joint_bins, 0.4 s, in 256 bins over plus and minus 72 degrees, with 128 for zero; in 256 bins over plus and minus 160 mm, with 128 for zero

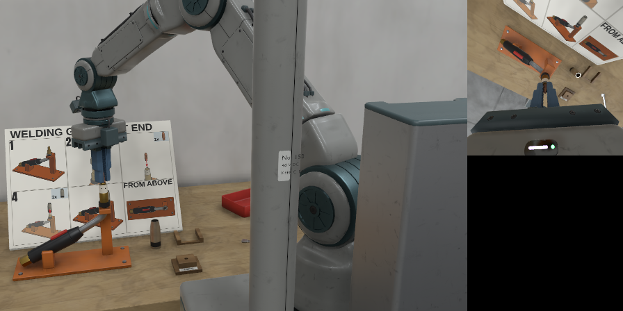R joints -27 39 10 83 -7 59 3, 546 327 1007, 0 0 -100, 59 -81 0, 7. Torso joints 555. Base. Camera -572 330 1373, 93 -25 -28, -26 -97 1

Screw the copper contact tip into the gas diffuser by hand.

115 127 107 128 144 127 208 0 128 128 128 128
